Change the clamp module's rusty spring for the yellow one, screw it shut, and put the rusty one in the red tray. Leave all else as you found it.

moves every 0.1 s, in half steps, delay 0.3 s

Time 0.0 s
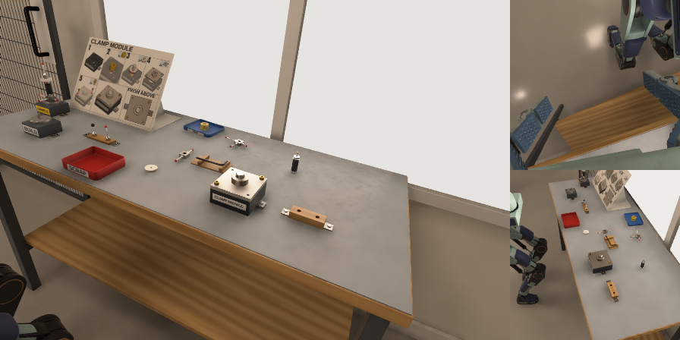C530 R410560321496600496417499556138e331462334

hold
B501499500
B503495500
B506490500
B509485500
B512480500
B514476500
B517472500
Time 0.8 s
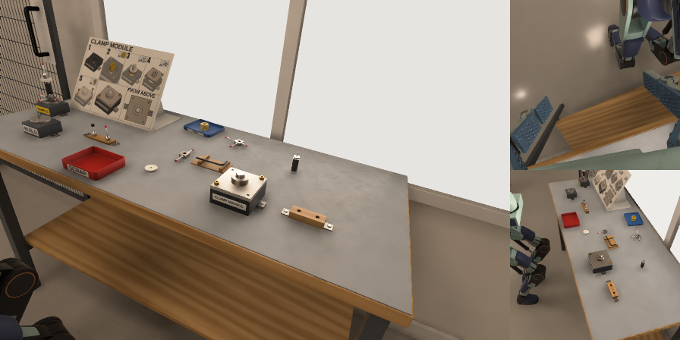C530 R413560321496600496417499556138e333462334

B519469499
B520466499
B521465500
B522464500
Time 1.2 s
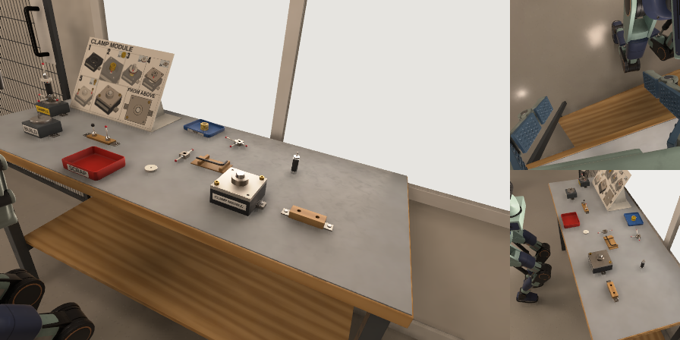C530 R424560321496600496417499556138e345462334

B522464500
B521464500
B521465500
B520467499
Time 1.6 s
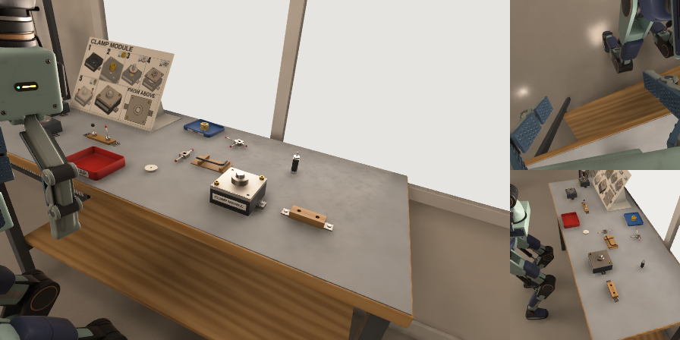C530 R442560320496600496417499556138e363462333

B519469499
B517471500
B515475500
B513479500
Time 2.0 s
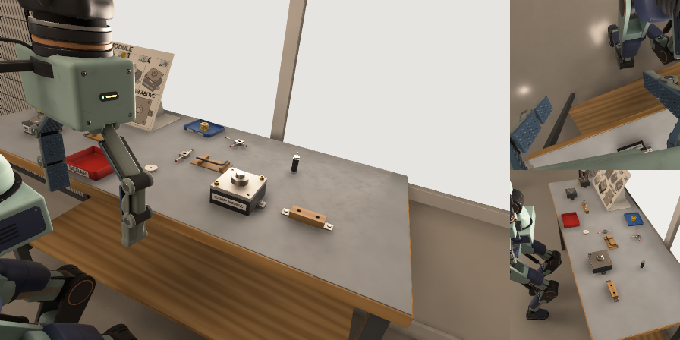C530 R462561319496600496417499556138e385462332

B510484500
B507489500
B504494500
hold
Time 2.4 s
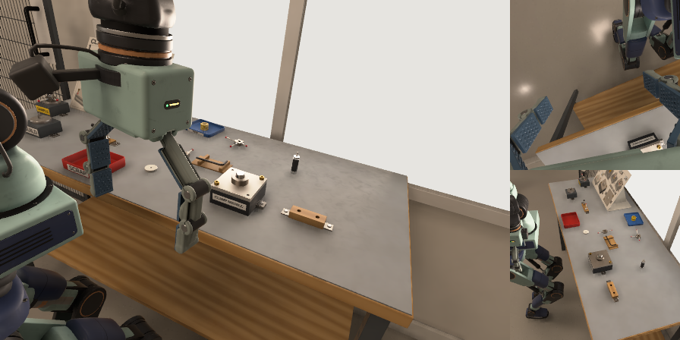C530 R474561319496600496417499556138e394462332

hold
R504500535499542498484
R507502572496584495469e506490538
R511506594496596495500e508494524
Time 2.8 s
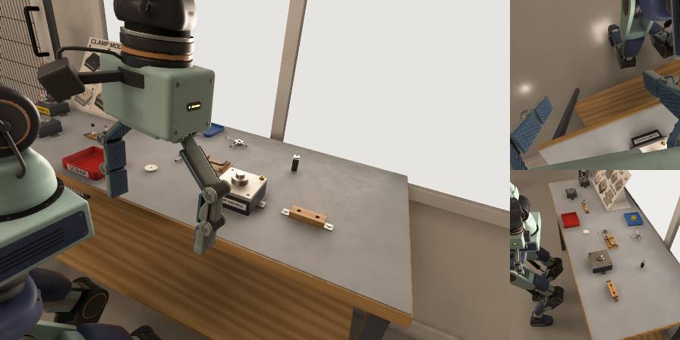C530 R477560319496600496417499556138e398462332

R515508596498594494460e514496512
R517508600499594496470e521496524
R518508604499600496469e524494539
R514506602501602494500e520494540
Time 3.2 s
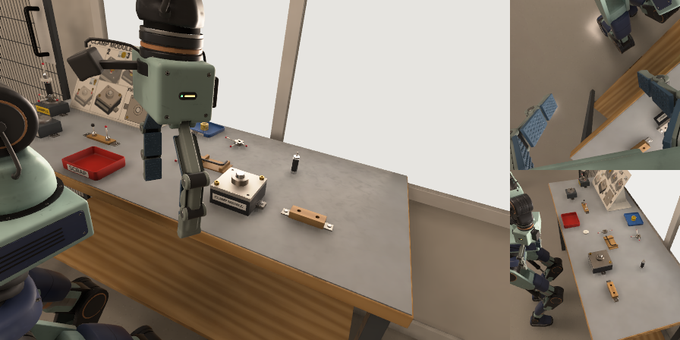C530 R478561332497600496454503589120e399460338

R510508600501600494478e518494537
R515512599501600494500
R522518599501602494474
R520522600502602496500
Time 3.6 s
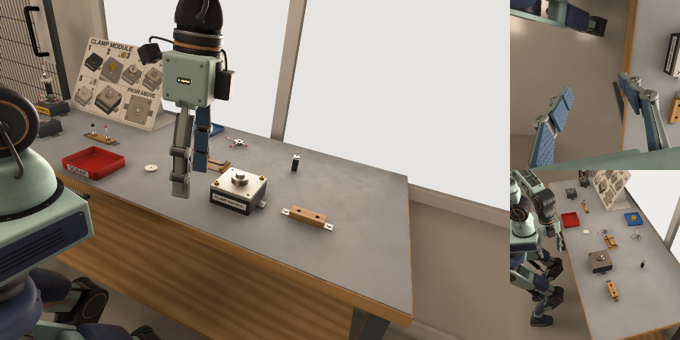C530 R481563355497600496527505596076e404459345

R514524602502602496475
R511526602502600496500
R510532600502602496500
R511542597502602496500
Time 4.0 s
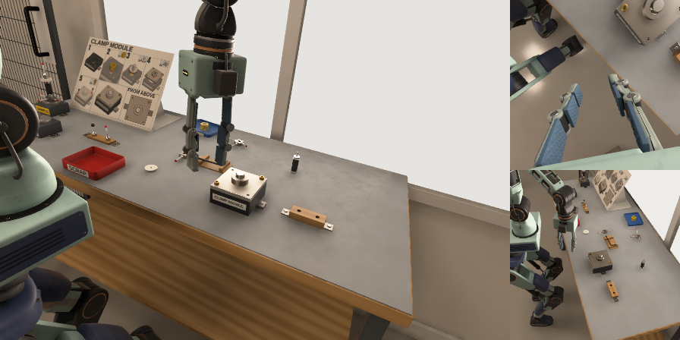C530 R484567377498600497586504550044e412459356

R509548588502602496500
R507548570502604496500
R506542548502598496500
R505526526503566498500
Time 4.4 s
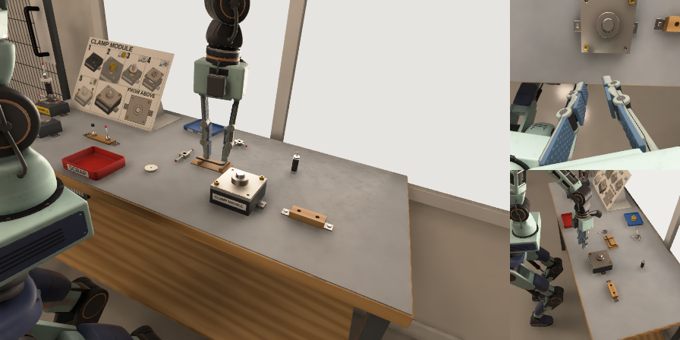C530 R487574400498600498597501477028e419461370

R502510509502526499500
hold
hold
R494502495
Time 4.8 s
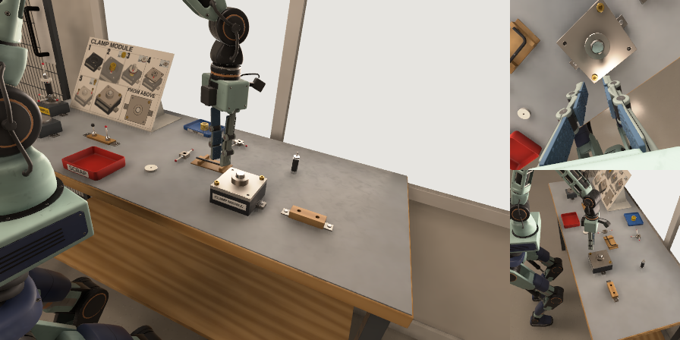C530 R489583411499600499562500422028e423464381

R488506491
R492522493
R499538498
R500544503
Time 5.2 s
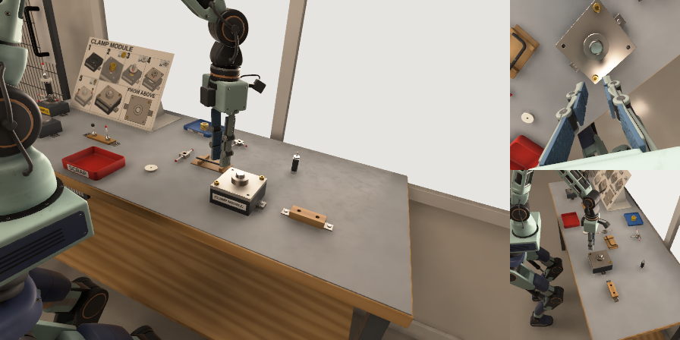C530 R489583411499600499560500420028e422464381

R498538501
R497536500e511512524
R501532502e511512524
R502522503
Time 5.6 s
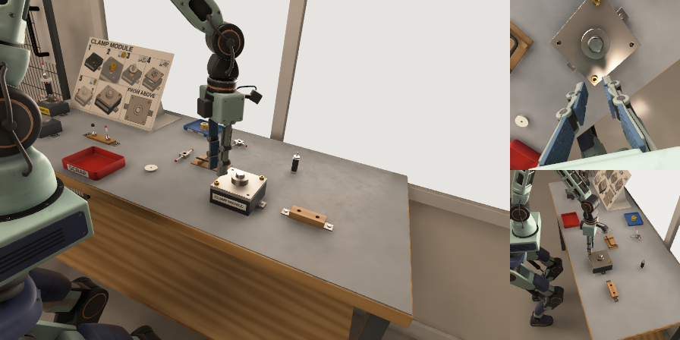C530 R488590410499600499560500420028e424465384

R503512500
R500506500
hold
hold
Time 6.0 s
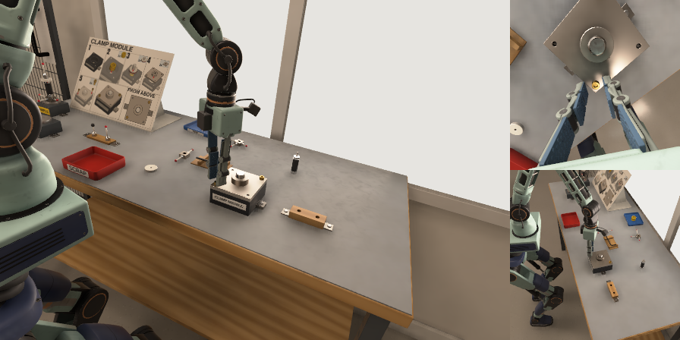C530 R488597411499600499560500420028e427468389

R500498500500500500472
hold
R500500500
hold
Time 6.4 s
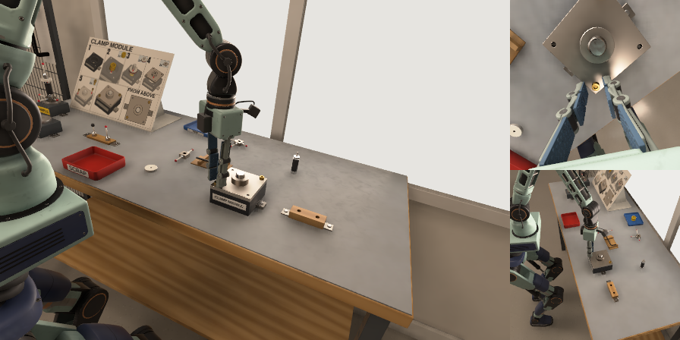C530 R488598411499600499560500420028e427468389

hold
hold
hold
hold
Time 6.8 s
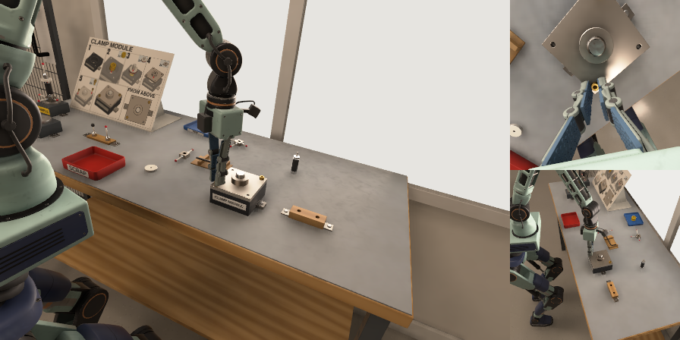C530 R488598410499600499560500420012e427468389

R498500501500450500500
R498500501500400500500
R500500500501382502500
R499502498501380502500
R499500498501382502500
R500500500500380500500
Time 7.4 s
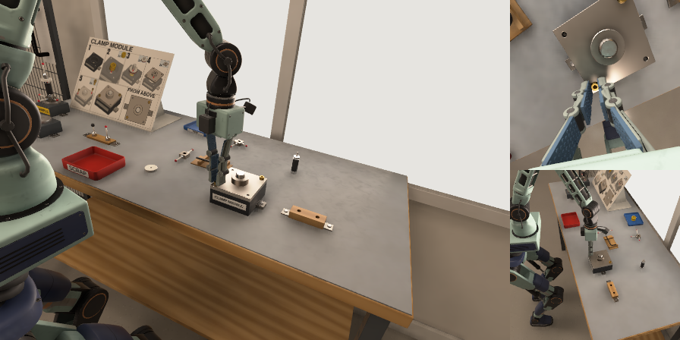C530 R487598410500600499590499457011e429467386

R500500500500384500500
R502500499500384500500
R502502499500380500500
R502502499500382500500
